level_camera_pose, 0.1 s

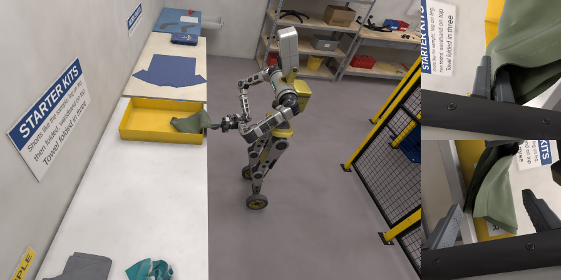R 238 1140 1417, -90 -5 -43, 5 -100 0, 80. L 130 1082 1308, -100 7 -5, 7 100 0, 4. Base. Camera 2010, 7 68 73, 99 -11 0
R560785604410495457505400500080 L532770577400507495507600500004 B500500500

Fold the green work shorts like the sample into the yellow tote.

R558785604410495457505400500093 L532770577400507495507600500005
